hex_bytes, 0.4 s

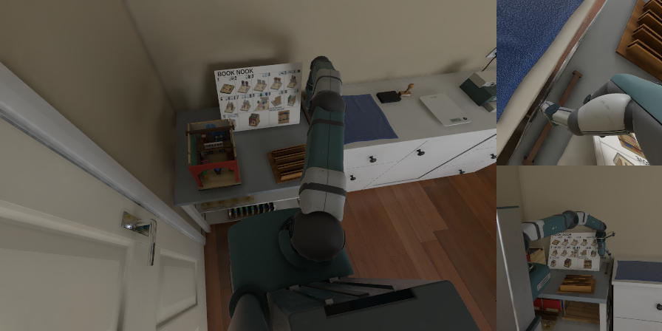R 312 728 780, 2 80 60, -3 60 -80, 0, tips 61 41 115, 20 47 121, 5 40 64. Base. Head -10 61. Camera 1584, 0 87 49, 100 0 0

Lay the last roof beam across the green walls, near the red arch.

80090695F800800800FF8800800800800800800800800800800800800800800
